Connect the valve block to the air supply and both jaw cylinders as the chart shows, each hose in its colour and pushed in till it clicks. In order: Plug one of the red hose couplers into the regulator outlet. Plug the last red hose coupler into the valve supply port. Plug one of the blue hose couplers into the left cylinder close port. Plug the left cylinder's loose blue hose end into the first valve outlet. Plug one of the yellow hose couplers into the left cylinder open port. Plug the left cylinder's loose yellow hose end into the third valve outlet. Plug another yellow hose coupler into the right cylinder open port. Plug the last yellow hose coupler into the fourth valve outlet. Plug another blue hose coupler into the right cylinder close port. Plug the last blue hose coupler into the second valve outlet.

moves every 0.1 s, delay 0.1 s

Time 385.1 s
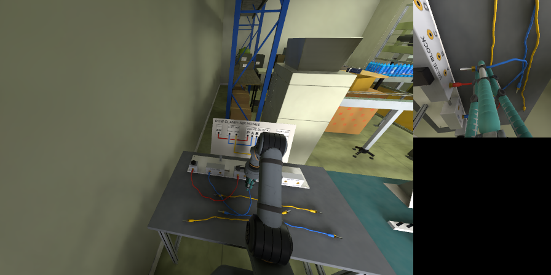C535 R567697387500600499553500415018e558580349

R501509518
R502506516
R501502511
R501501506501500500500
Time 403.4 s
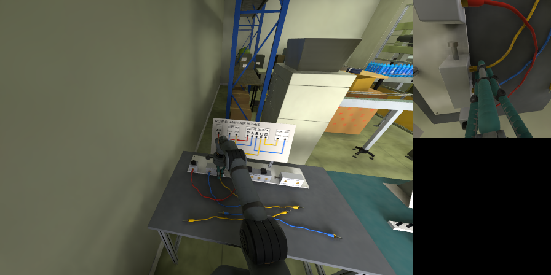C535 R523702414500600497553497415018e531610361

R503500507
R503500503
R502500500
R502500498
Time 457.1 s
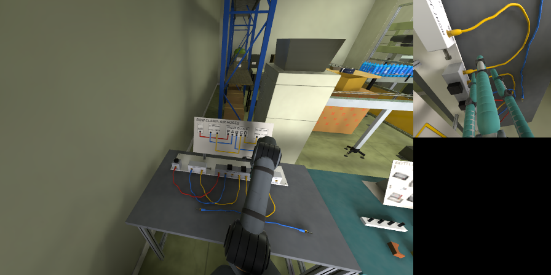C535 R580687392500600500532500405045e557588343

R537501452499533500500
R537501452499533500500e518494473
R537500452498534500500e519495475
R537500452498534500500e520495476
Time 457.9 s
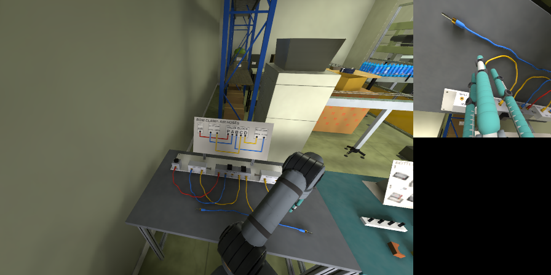C535 R613688349499600500436500423045e574581320

R531511462499532499500
R525511469499529499500
R515509480499522499500
R507506490499513500500
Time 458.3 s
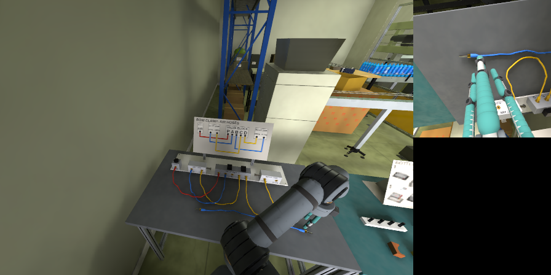C535 R627692333499600500407499462045e584584312

R502503496500505500500
R501501499500501499500
hold
hold
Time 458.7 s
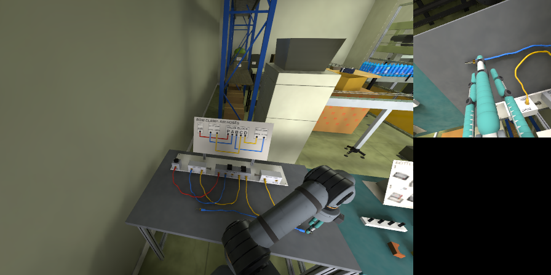C535 R629694330499600500403499474045e585585310

R500506502500501500500
R500513504500502500500
R500521505500503500500
R501528505500504500500
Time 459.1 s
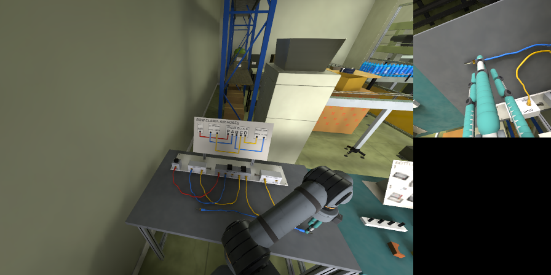C535 R629697331499600500403499475045e586587311

R500528503500503500500
R499524502
R499517501
R500510500
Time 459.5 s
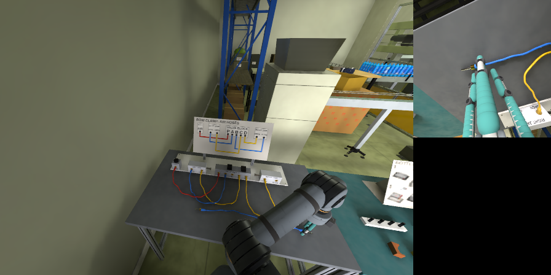C535 R629708332499600500402499479045e589595313

R501504500
hold
R500500500500501500500
R500500500500501500468
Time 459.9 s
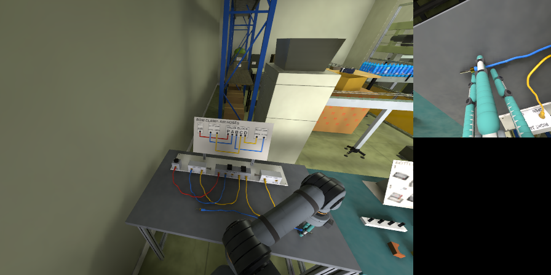C535 R629711332499600500402499479045e590597314

hold
hold
hold
hold
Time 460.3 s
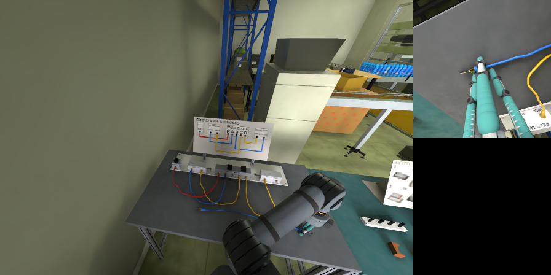C535 R629711332499600500402499480034e590597314

hold
hold
hold
hold
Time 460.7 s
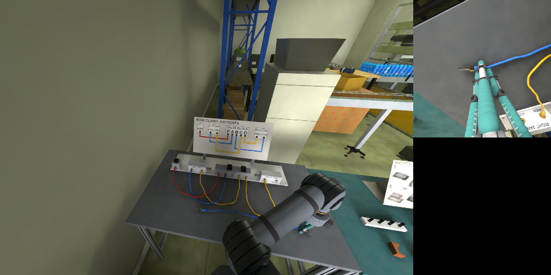C535 R629711332499600500402499480018e590597314

R500500500500500500492
hold
hold
R500500500500500500504
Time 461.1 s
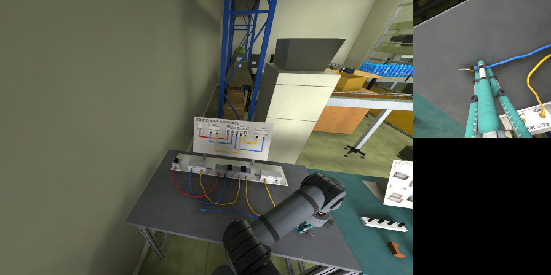C535 R629711332499600500402499480018e590597314

hold
hold
R500500500500500500504
hold
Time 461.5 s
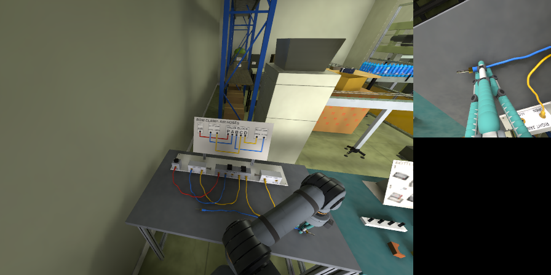C535 R629711332499600500402499480017e590597314

R500500500500500500514
R500500500500500500512
hold
hold
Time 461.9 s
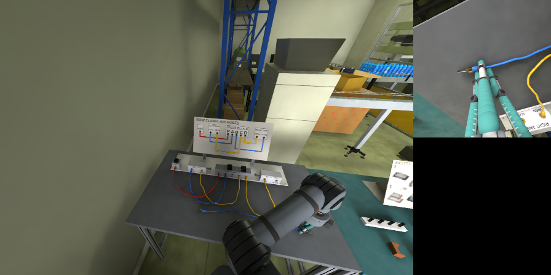C535 R629711332499600500402499480022e590597314

hold
R502500498
R505500497500500500484
R505500498
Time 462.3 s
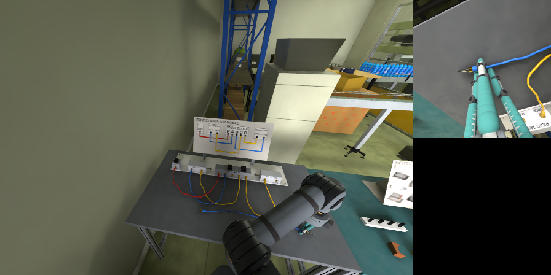C535 R629711332499600500402499480029e590597314

hold
hold
hold
hold
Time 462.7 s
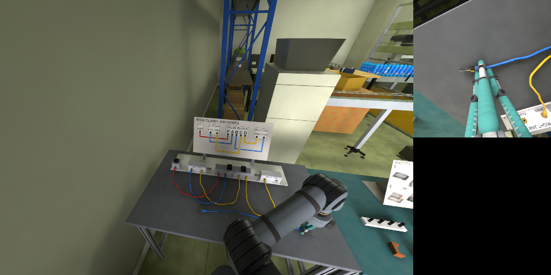C535 R630711331499600500402499480019e591597313

R500500500500500500492
hold
hold
hold
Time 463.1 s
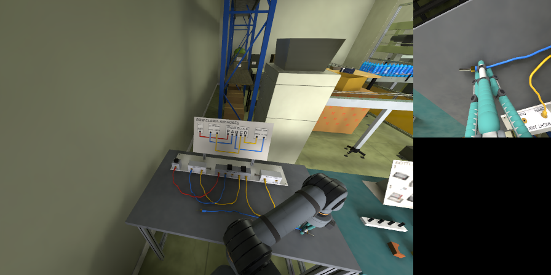C535 R630711331499600500402499480018e591597313

hold
R500496500
R500492500
R499485501500499500500
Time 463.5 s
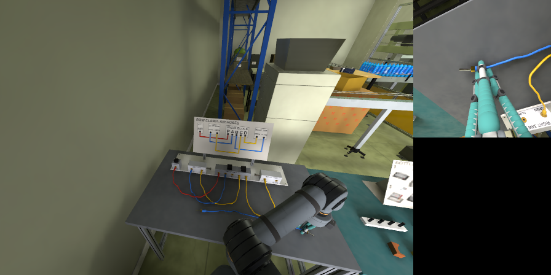C535 R630710331499600500402499480018e591597313

R499480503500496500500e492490498
R498478508500489500500e492489502
R497480513500481500500
R496484518499474500500
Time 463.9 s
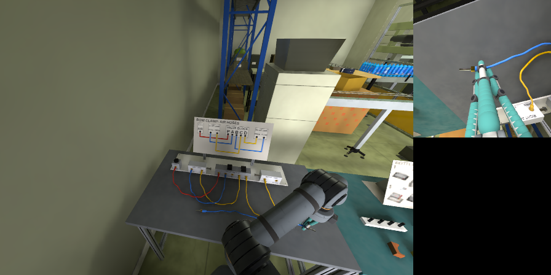C535 R630701334500600501405500468018e588592313

R494488522499470501500
R493493524500469501500
R493497525501469500500
R493499526501468500500
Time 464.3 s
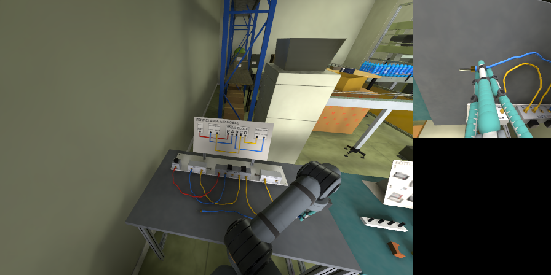C535 R627697343499600499429499430018e586589318

R493500527500468500500
R493500527500469500500
R494500526501469500500
R493501526501469501500
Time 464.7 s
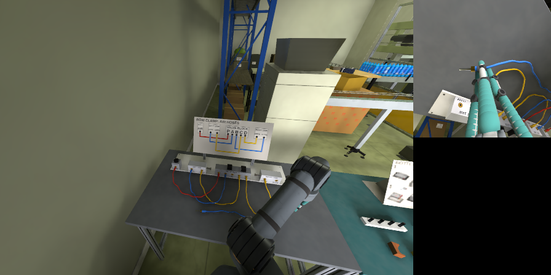C535 R623697355500600499470499405018e585590325

R493502525500469501500
R493502525501469500500
R493501526501469500500e496506513
R493501526501469500500e497510514
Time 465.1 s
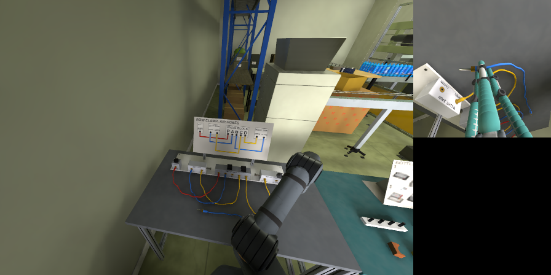C535 R620698366499600499517499401018e584591332

R495503525500471500500e500508515
R497506525500479500500e502510515
R499509524501487500500e502515513
R501510521501494500500e503517511
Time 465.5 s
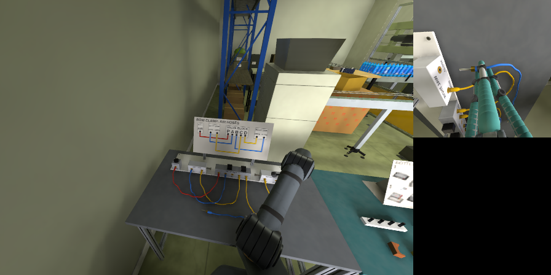C535 R618699377500600498552499415018e584596339

R503510517e506515510
R503507515
R502504512
R501501508
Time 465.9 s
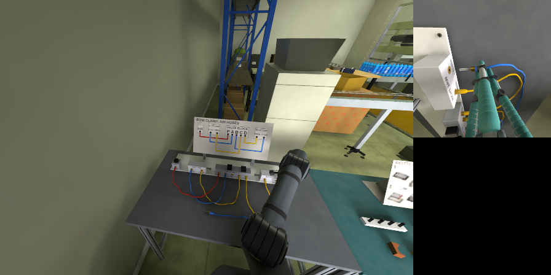C535 R619703385500600499555499416018e586603344

R501500505
hold
hold
hold
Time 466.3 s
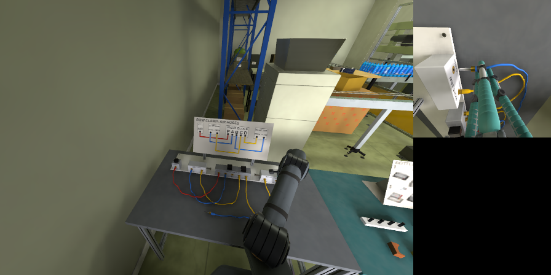C535 R619704387500600499555499416018e587604345

hold
R501498503
R502497506
R502498507
R501500507
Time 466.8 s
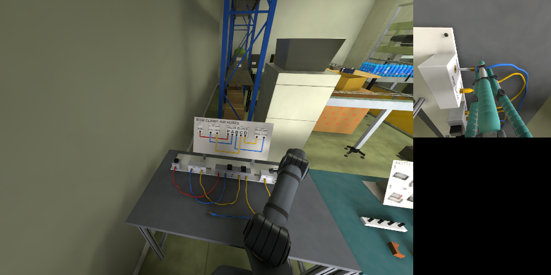C535 R620703388500600499555499416018e587605346

R501500507
R502500507501500500500
R501500508
R501500509
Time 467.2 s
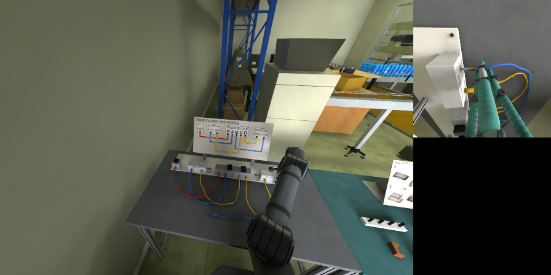C535 R620703391500600499555500416018e588607347

R501500511
R502500514
R503500516
R504500517
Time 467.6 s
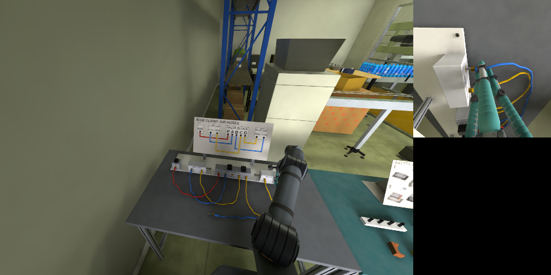C535 R621703395499600498554499416018e590610350

R503500519
R502500516
R501500513
hold
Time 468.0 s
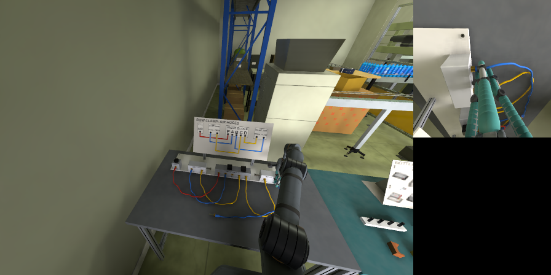C535 R622703398499600497554498416018e593615351

R501500509
R500500505
R499500502
R499499500
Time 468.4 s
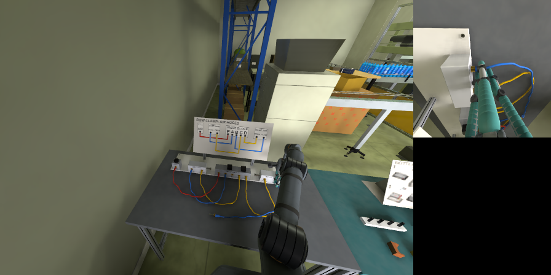C535 R622703398499600499554499416018e592614351

R499499499
hold
hold
hold
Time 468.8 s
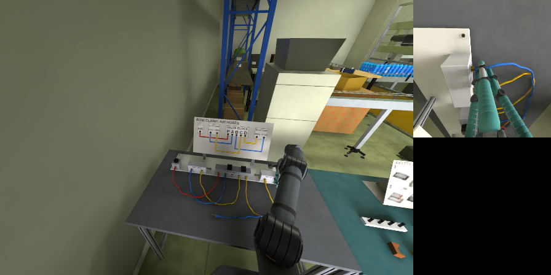C535 R621703397500600500555500416018e591611349

R499500499500500500515
R499500499500500500512
hold
hold
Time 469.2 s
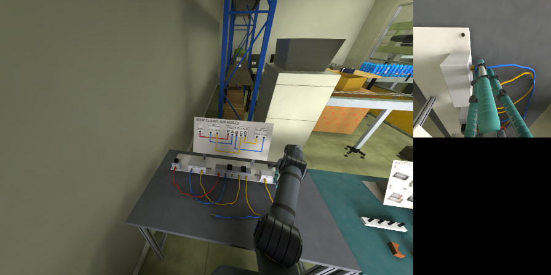C535 R621703397500600500554500416029e591611350

R500497500
R500489500
R497479498500499500515
R490466494500498500500
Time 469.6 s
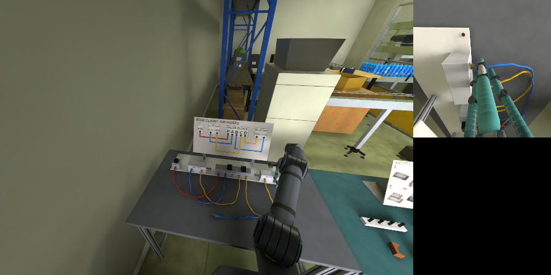C535 R621699397500600500555500416030e590610349

R477463488499495500500
R458475480499489500500
R444490474499484500500e452463484
R439498472499482500500e451470483
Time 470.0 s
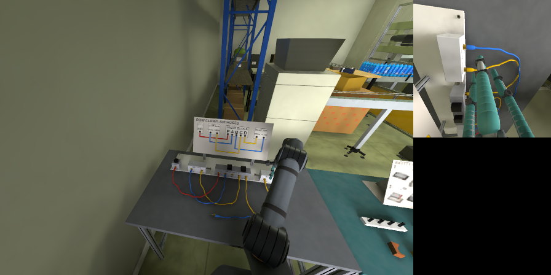C535 R608687390500600501564501423045e580593345

R440500473499481500500e454475483
R441501473498480500500e457477485
R441501473498480500500e459479485
R440501474498480500500
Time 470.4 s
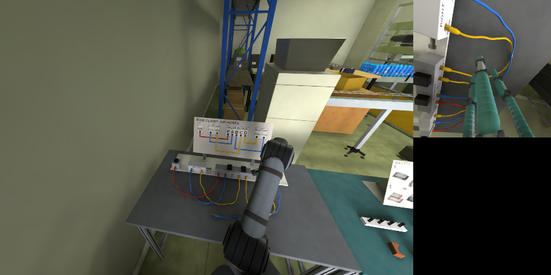C535 R582687379500600501584500445045e560581337

R441501473499480500500
R443501474499481501500
R444501474499481501500
R444502476499481500500
